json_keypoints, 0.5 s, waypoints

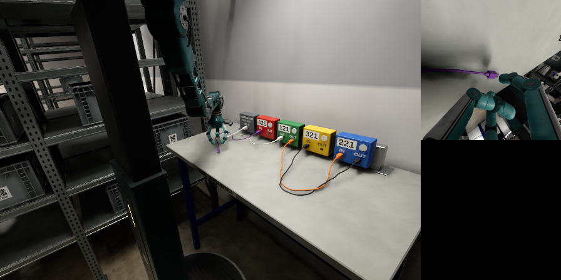R 361 175 46, -42 -49 -77, -50 -58 64, 38, tips 0 30 107, 23 13 152, -22 13 152. Base. Camera -265 -636 479, 54 75 -38, 78 -61 -10
{"arm": {"points": [411.6, 233.2, 138.2, 375.8, 191.6, 27.7, 346.8, 158.2, 64.7], "thumb": [0.0, 29.6, 106.6], "index": [22.6, 13.1, 151.9], "middle": [-22.3, 12.9, 152.2]}, "base": [0.0, 0.0, 0.000]}

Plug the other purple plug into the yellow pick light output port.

{"arm": {"points": [398.9, 218.4, 104.3, 362.6, 176.9, -6.1, 333.5, 144.1, 30.6], "thumb": [0.0, 29.4, 106.7], "index": [22.5, 13.1, 152.0], "middle": [-22.2, 12.9, 152.3]}, "base": [0.2, 0.0, 0.000]}
